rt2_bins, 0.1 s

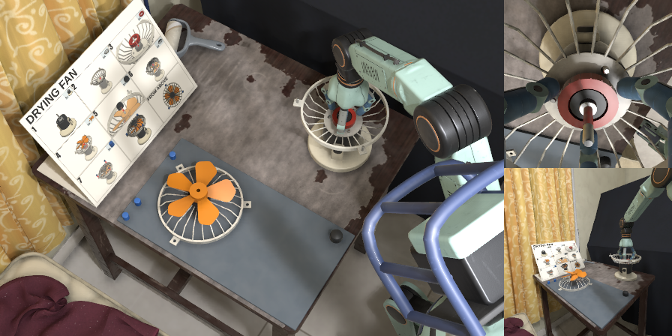R 457 -189 140, 0 0 -100, -100 6 0, 58, tips 0 -37 147, 32 19 146, -32 19 147. Base. Camera -31 670 1664, 32 -35 -88, -76 -65 -2

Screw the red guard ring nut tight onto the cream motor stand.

0 128 128 128 128 127 174 140 128 128 128 128 128 128 128 128 128 128 128 128
